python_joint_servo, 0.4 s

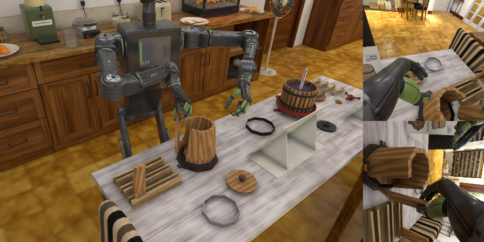R joints 80 12 -96 124 33 -101 44, 391 7 982, 41 -48 -78, 64 76 -13, 8, tips 16 36 126, 22 59 122, 5 59 122, -10 40 66, -21 39 60. L joints 83 77 -92 117 82 -32 67, 476 222 1031, 1 -70 -71, -98 -14 11, 35, tips 15 -22 124, 24 -72 125, 6 -71 125, -10 -40 66, -21 -39 60. Torso joints 466. Base. Camera 1362 -444 1679, -75 36 -55, 41 91 4
right.servo_j([1.397, 0.205, -1.677, 2.168, 0.581, -1.770, 0.761])
right.gripper.move(0.008)
right.move_thumb(0.016, 0.036, 0.126)
right.move_index(0.022, 0.059, 0.122)
right.move_middle(0.005, 0.059, 0.122)
right.move_ring(-0.010, 0.040, 0.066)
right.move_little(-0.021, 0.039, 0.060)
left.servo_j([1.445, 1.345, -1.607, 2.034, 1.437, -0.559, 1.164])
left.gripper.move(0.035)
left.move_thumb(0.015, -0.022, 0.124)
left.move_index(0.024, -0.072, 0.125)
left.move_middle(0.006, -0.071, 0.125)
left.move_ring(-0.010, -0.040, 0.066)
left.move_little(-0.021, -0.039, 0.060)
torso.move(0.466)
base.move(0.000, 0.000, 0.000)

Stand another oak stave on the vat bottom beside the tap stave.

right.servo_j([1.370, 0.092, -1.692, 2.085, 0.556, -1.757, 0.748])
right.gripper.move(0.000)
right.move_thumb(0.016, 0.051, 0.121)
right.move_index(0.021, 0.054, 0.121)
right.move_middle(0.005, 0.054, 0.120)
right.move_ring(-0.010, 0.040, 0.067)
right.move_little(-0.021, 0.039, 0.059)
left.servo_j([1.446, 1.344, -1.607, 2.035, 1.435, -0.560, 1.166])
left.gripper.move(0.034)
left.move_thumb(0.015, -0.021, 0.124)
left.move_index(0.024, -0.071, 0.125)
left.move_middle(0.006, -0.071, 0.126)
left.move_ring(-0.010, -0.040, 0.067)
